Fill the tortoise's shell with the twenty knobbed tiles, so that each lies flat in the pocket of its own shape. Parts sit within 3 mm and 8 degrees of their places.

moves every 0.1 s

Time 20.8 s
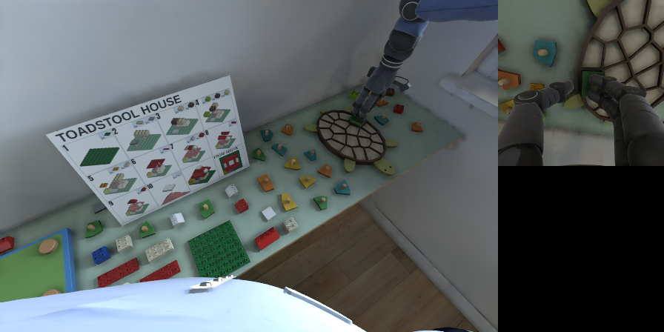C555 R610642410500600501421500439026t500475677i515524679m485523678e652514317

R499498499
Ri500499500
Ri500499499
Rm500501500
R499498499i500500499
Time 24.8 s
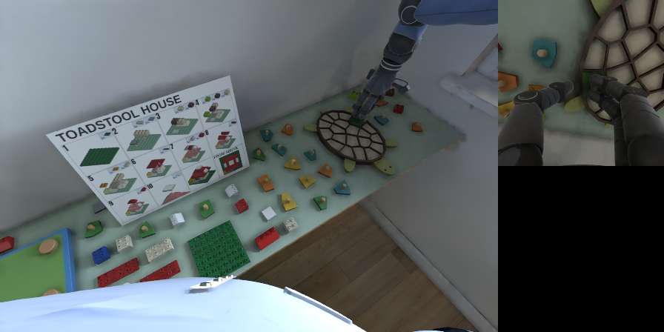C555 R611644410499600500422500438026t500475677i515524678m485523678e652515318

hold
hold
R498499499
R498500498
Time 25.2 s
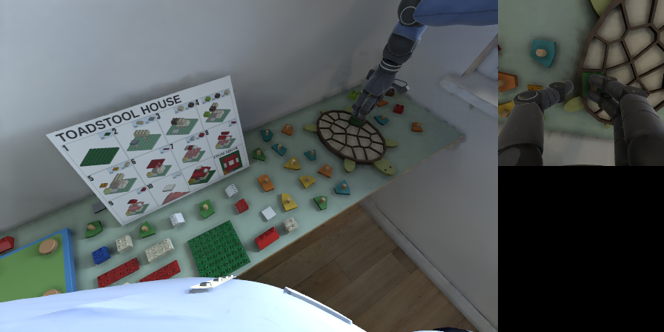C555 R610644410499600500422500438026t500475677i515523678m485523678e652516318

Ri500499501
Rm500501500
R498500499
hold
R499498499i500501500
hold
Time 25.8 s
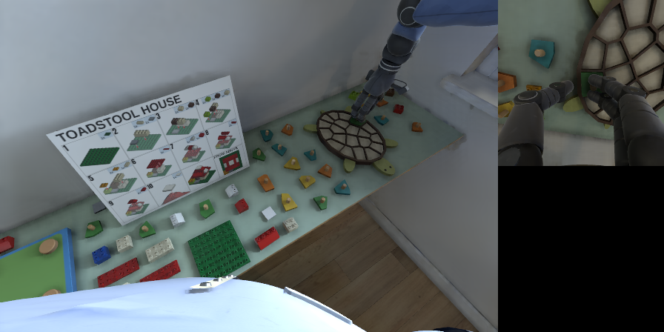C555 R610644410499600500422499438025t500475677i515522678m485523678e652516318

hold
Ri500501500
hold
Ri500501500m500501501
hold
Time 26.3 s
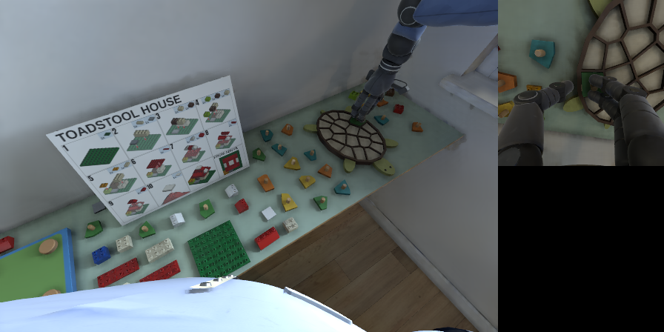C555 R610644410499600500422500438026t500475677i515524678m485524678e652516318

R499499500
R499500500
hold
R498501499
R498501499500500499500
hold
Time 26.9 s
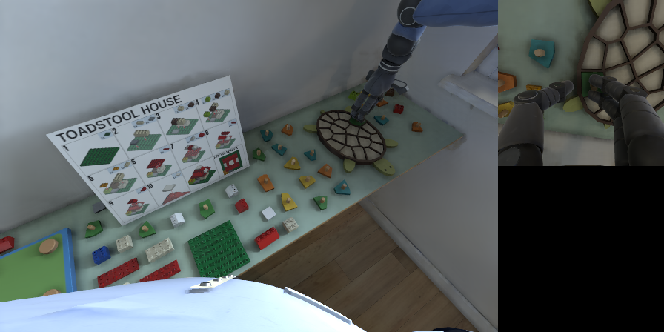C555 R610644410499600500422500438026t500475677i515524678m485524678e652516318

R498500499
R498500498m500501500
R497500498
Rm500501500
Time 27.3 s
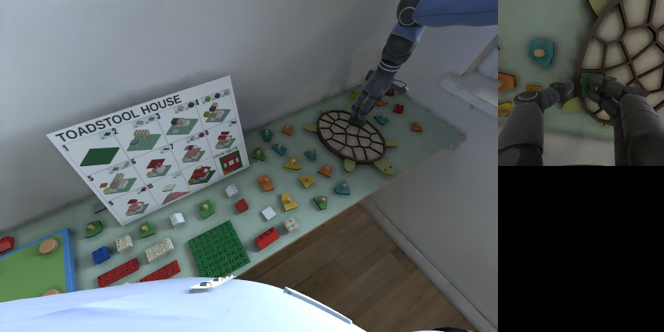C555 R610644410500600500422500438025t500475677i515523678m485523678e652516318

R497500498
hold
R497500498i500503501m500502501
Rm500503501
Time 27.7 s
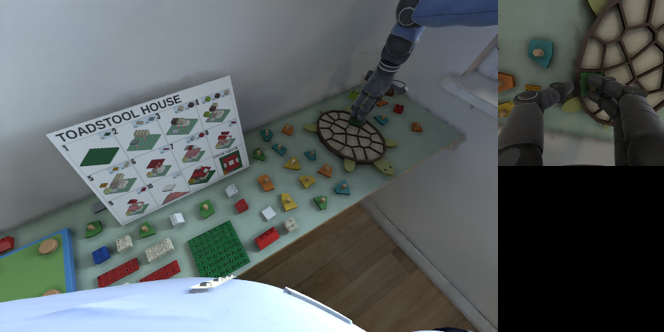C555 R609645409500600500422500438024t500475677i515522677m485522677e652516318

R497500498i500504501
R497500498
R497500497m500504502
R497500498i500505502
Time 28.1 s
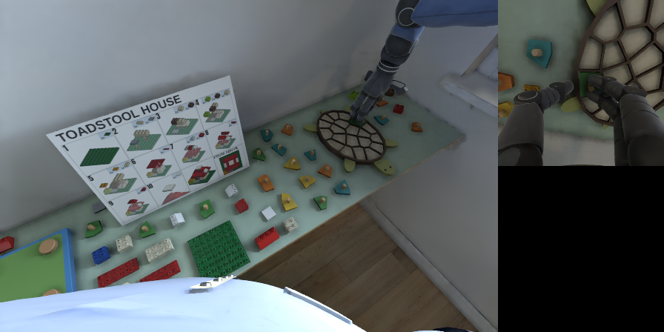C555 R609645409500600500422500438025t500475677i515522677m485522677e652516318

R497500498m500505502
R497500498
hold
R497501498
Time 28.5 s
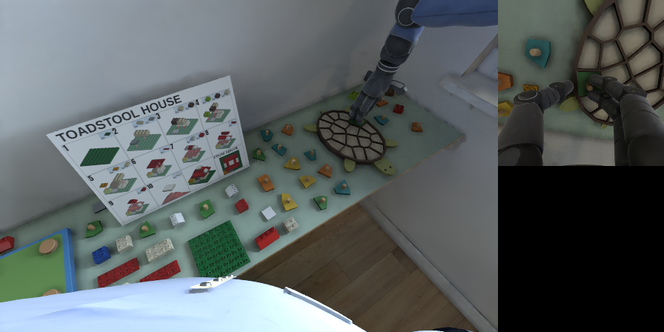C555 R608644409500600500422500438026t500475677i515524678m485523678e652516318

Rm500504501
R499498499
R500500499
Ri500501500m500502500
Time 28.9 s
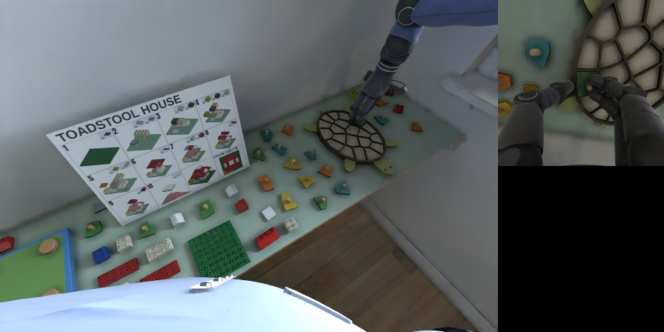C555 R608644409500600500422500438028t500475677i515526679m485526679e652516318

R499500499m500499500
Ri500499500
Ri500499500m500499500
Rm500499500
R499498499m500499500
R499494499t500501500i500498500m500498500
R500487500500499500500t500502499i500498499m500498499
R501481500500496500500t500505499i500496499m500496499
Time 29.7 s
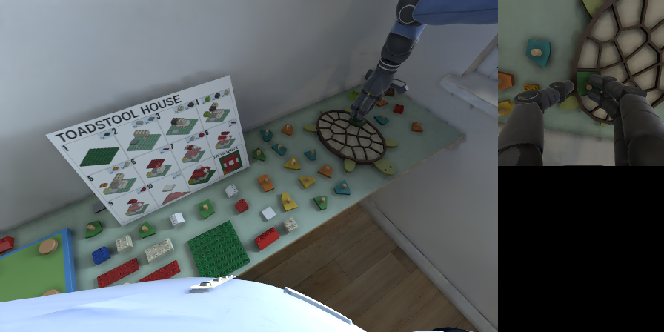C555 R608642408500600500422500437025t500476677i515524678m485524678e652515317

R502480499500492500500t500503500i500496500m500496500
R504482499500487500500t500502500i500498500m500498500
R507486500500483500500i500498500m500498500
R510489501500482500500t500503499i500498499m500498499
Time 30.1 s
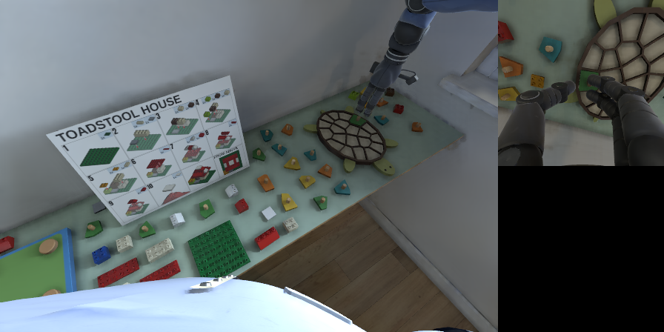C555 R611635409499600500434500424019t500479676i515521678m485521678e653510315

R511492501500482499500t500500501i500499500m500499500e498492499
R511495500500482499500e500498499
R510496500500482500500t500499501e505508498
R510498500500483500500
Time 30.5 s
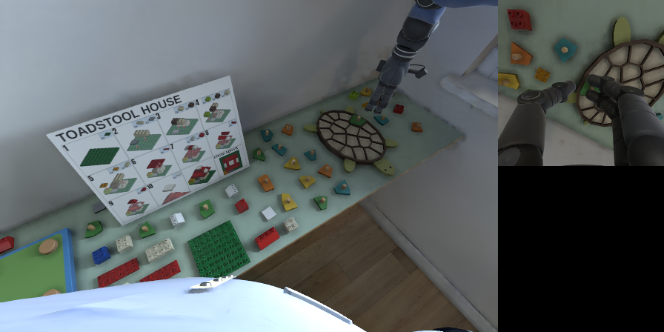C555 R616633409500600500457500410018t500479677i515520678m485520678e654509313

R510499500500483500500
R510499500500482500500
R509499500500482500500
R510498500500483499500e503505500
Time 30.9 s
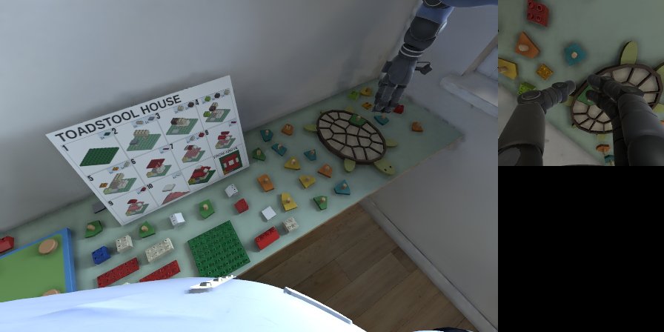C555 R620633410499600500482499402018t500479677i515520678m485520678e654508312

R510499500500483499500e506512499
R510500500500482500500
R510502500500482500500
R510501501501482500500
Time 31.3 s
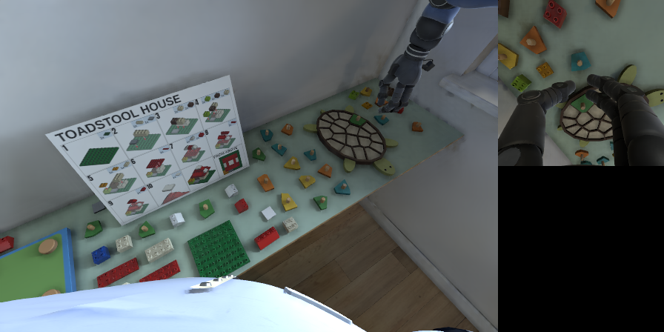C555 R625634410500600499509500400018t500479677i515520678m485520678e656510311

R509503500500483500500
R509505500500483500500e502509502
R508508501500483500500e505516502
R507511500500484499500
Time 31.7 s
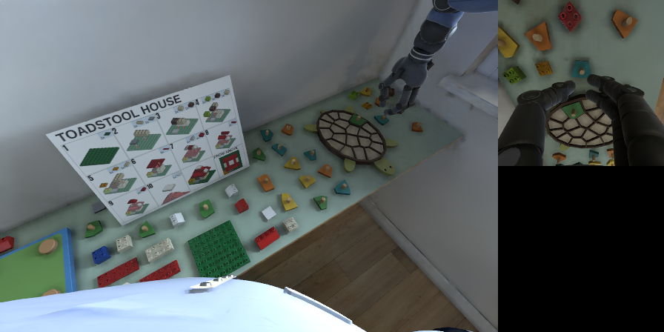C555 R629637411499600499534500406018t500479677i515520678m485520678e657512311

R504510499500488499500e502512503
R501508499501493500500
R500506499501497500500
R499503499
